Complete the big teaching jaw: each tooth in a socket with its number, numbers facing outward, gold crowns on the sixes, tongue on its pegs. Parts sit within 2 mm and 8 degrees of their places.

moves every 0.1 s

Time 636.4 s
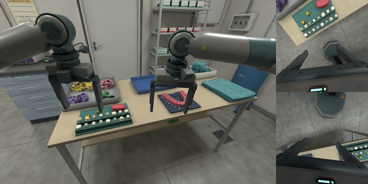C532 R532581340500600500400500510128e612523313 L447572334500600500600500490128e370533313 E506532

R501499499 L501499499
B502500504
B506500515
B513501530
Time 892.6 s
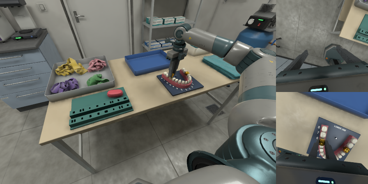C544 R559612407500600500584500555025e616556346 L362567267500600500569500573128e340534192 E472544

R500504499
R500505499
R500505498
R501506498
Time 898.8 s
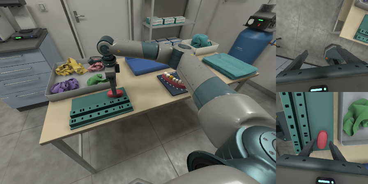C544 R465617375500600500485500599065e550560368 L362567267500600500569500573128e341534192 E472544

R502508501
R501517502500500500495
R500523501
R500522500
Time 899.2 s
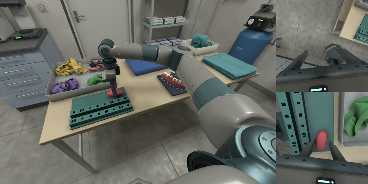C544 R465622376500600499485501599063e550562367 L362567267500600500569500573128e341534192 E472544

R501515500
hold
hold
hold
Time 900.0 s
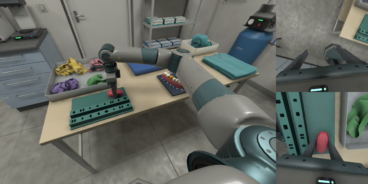C544 R465626376500600500485500599051e550565367 L362567267500600500569500573128e341534192 E472544

R502500500500500500490
R502500500500500500490
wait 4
R501492500
R502482500500501500500
R503466501500505500500
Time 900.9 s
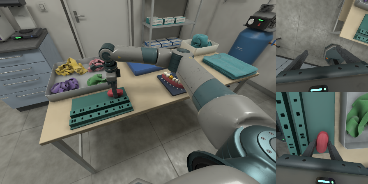C544 R465624376500600500486500599051e550564367 L362567267500600499569500573128e341534192 E472544

R506455503500510500500
R517450508500515500500
R531454511500518500500
R547466515500520500500
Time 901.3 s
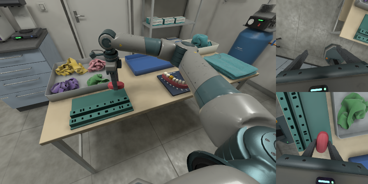C544 R468611378500600500497500600051e553556368 L362567267500600500569500573128e341534192 E472544

R559479517500521500500
R566489520500522500500
R569495522500522500500
R570497523500522500500e558499489
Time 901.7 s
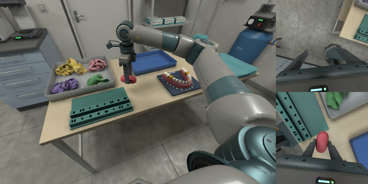C544 R490604385500600500525500597051e571554366 L362567267500600500569500573128e341534192 E472544

R571499524500522500500e557499486
R572499525500522500500e556498482
R573500525500522500500
R572500524500522500500
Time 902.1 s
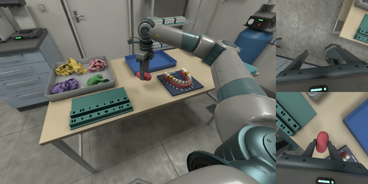C544 R510604392499600500546500589051e591554360 L362567267500600500569500573128e340534192 E472544

R570500523500522499500
R570499523500522499500
R571497523500522499500
R571497524500522500500
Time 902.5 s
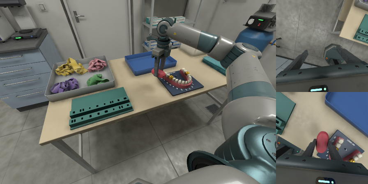C544 R534604400500600500567500574051e605554353 L362567267500600500569500573128e340534192 E472544

R571498524500522500500
R570500525500523500500
R569501525500522499500
R564505522501520499500
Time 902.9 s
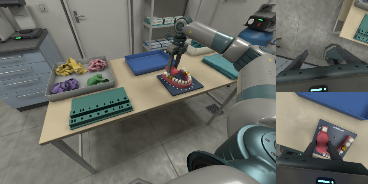C544 R560604409499600499585501552051e615554347 L362567267500600500569500573128e340534192 E472544

R555511518501518499500
R538518511501514499500e512502491
R521523506501509499500
R508521501501505499500
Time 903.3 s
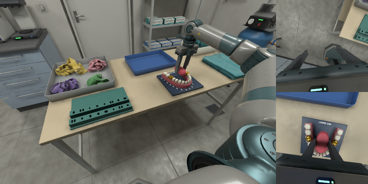C544 R575610414500600500593500536051e619555343 L362567267500600500569500573128e340534192 E472544

R502518499
R500513498
R499510498
R499508498
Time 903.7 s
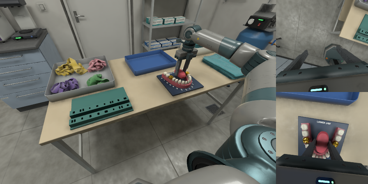C544 R575616414500600500594500534051e620556342 L362567267500600499569500573128e340534192 E472544

R499507498
R499505498
R499503498
R500501498
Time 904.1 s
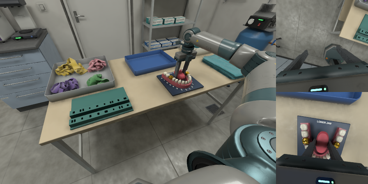C544 R575618414500600500594500534051e621557342 L362567267500600499569500573128e340534192 E472544

hold
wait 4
R499499499
hold
hold
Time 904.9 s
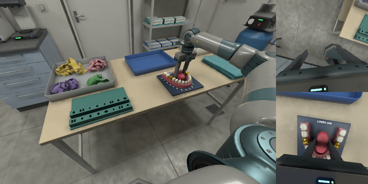C544 R575618414500600500594500534051e621557342 L362567267500600499569500573128e340534192 E472544

R499499499
R498501498500499501500
R498503498
R499504498
R500505499
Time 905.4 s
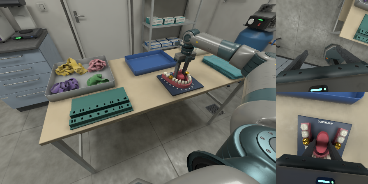C544 R574620414499600500594501535051e621558342 L362567267500600499569500573128e340534192 E472544

R500505499
R500506498
R499507498
R499506498
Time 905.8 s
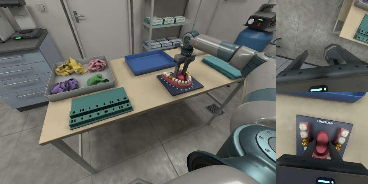C544 R574622414500600500594500535051e621558342 L362567267500600500569500573128e340534192 E472544

R499506498
R499506498
R499505498
R499503499
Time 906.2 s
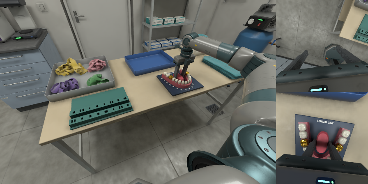C544 R574624413500600500594500535051e621559342 L362567267500600500569500573128e340534192 E472544

hold
hold
R500499499500500500500
hold
hold
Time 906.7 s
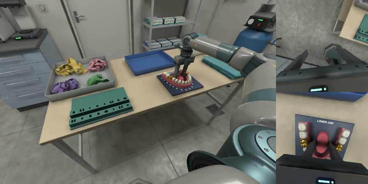C544 R574624414500600500594500535051e621559342 L362567267500600499569500573128e340534193 E472544

hold
hold
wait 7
R500498499500500500514
R500499499500500500508
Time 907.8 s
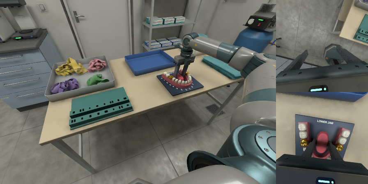C544 R574624413500600500594500535060e621559342 L362567267500600499569500573128e340534192 E472544

hold
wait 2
R500497500
R499495500500499500500
R498487500
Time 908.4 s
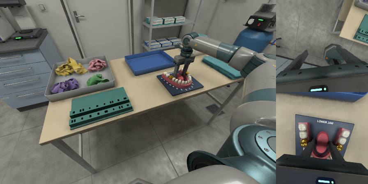C544 R574624414500600500594500535059e621559342 L362567267500600499569500573128e340534192 E472544

R499476499
R500465499
R500458499
R499453497
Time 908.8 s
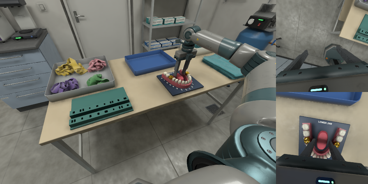C544 R574614414500600500594500535059e620556343 L362567267500600499569500573128e340534192 E472544

R497448495500500500540
R494446493500500500540
R489446493500500500540
R483450491500500500529
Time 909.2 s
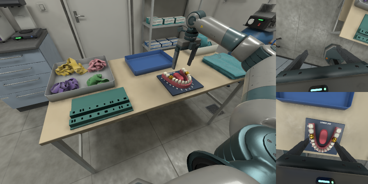C544 R572597412499600501593500536117e619552344 L362567267500600499569500573128e340534192 E472544

R477455489
R472462487e485482510
R469469486e486477508
R468476485e487476507
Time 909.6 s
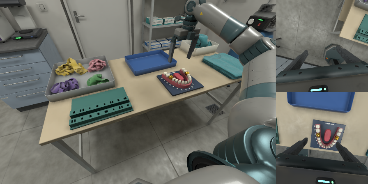C544 R564584409500600501593500536128e614546347 L362567267500600499569500573128e340534192 E472544

R468482484e488479506
R471488486e489481505
R475493489e490487505
R483496492e491491505
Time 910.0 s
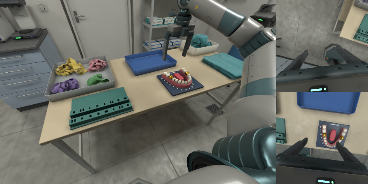C544 R554579405500600501594500535128e611540348 L362567267500600499569500573128e340534192 E472544

hold
hold
hold
hold
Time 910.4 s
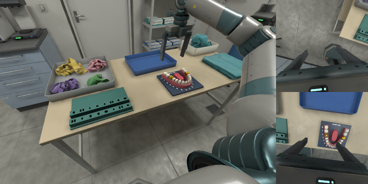C544 R551579404500600500594500535128e610539349 L362567267500600499569500573128e340534192 E472544

hold
hold
hold
hold
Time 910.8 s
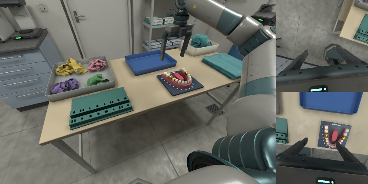C544 R551579404500600500593500535128e611539349 L362567267500600500569500573128e340534192 E472544

hold
hold
hold
hold
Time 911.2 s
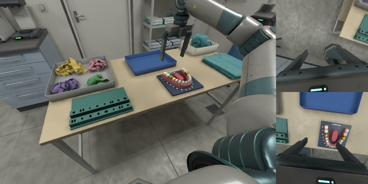C544 R551579404500600500593500535128e611539349 L362567267500600500569500573128e340534192 E472544

done
